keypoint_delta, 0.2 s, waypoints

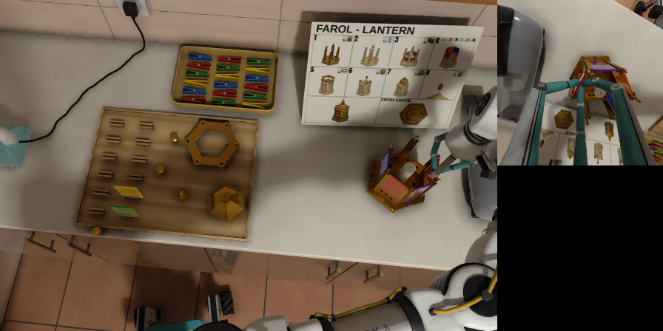R 454 1003 378, -1 100 -1, -97 -1 22, 0, tips 0 -7 200, 5 4 199, -4 4 199. Base. Camera 2041, 0 93 36, 100 0 0

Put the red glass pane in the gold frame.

R500506501512500497490499502t500517494i486488492m515487491 B500500500
